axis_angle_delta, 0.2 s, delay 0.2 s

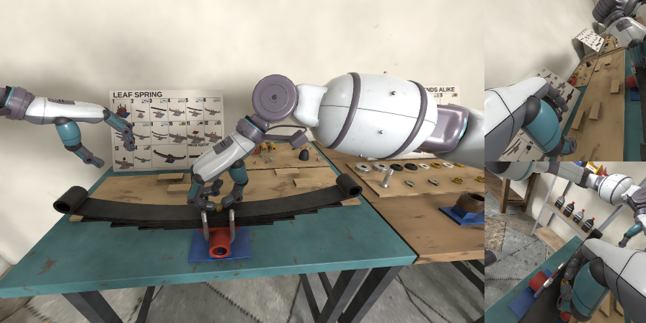R 576 28 99, -2 7 -100, -27 96 7, 2, tips 25 41 133, 27 73 135, 9 55 90. L 718 298 169, 17 -20 -97, -63 73 -26, 57, tips 21 -19 153, 30 -97 155, 6 -96 155. Base. Head -4 31. Camera 269 -6 399, 85 -6 -52, -7 -100 0

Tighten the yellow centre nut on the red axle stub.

right position: 0.0 -0.1 -0.1; rotation: 0.00 0.01 -1.00 10.2; gripper: 0.0; thumb: 0.0 0.5 -0.2; index: 0.0 -0.4 -0.2; middle: 0.0 0.0 -0.4
left position: 0.0 0.0 0.0; gripper: 5.7; thumb: 0.0 0.0 0.0; index: 0.0 0.0 0.0; middle: 0.0 0.0 0.0
base: 0.0 0.0 0.0
